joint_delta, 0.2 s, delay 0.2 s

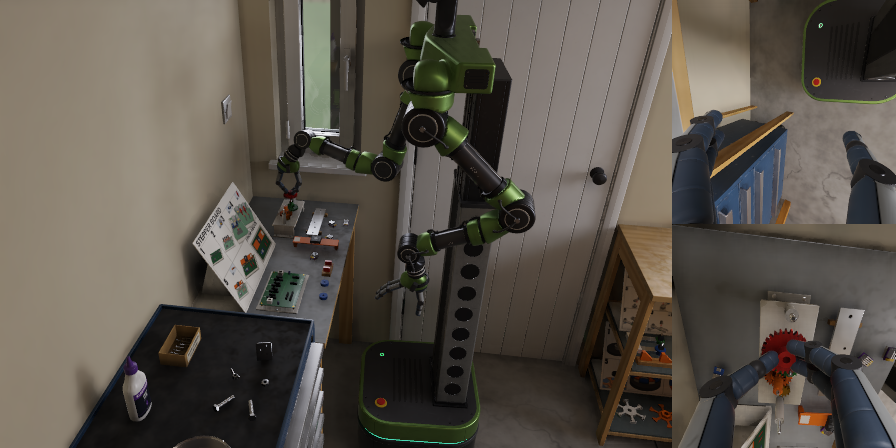R joints 19 9 95 17 -68 153, 562 -352 924, -1 0 -100, -99 -12 1, 9, tips 0 -14 144, 12 11 146, -12 13 146. L joints -8 -54 120 4 -83 0, 114 201 813, 38 -11 -92, -92 9 -39, 126, tips 0 75 145, 12 -74 147, -12 -74 147. Torso joints 728. Base. Camera 201 1791 2083, 7 -85 -52, -100 -8 0

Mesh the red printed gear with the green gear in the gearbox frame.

R499487507497518494491t500508497i500494497m500493498 L498500500500500501500 B500500500
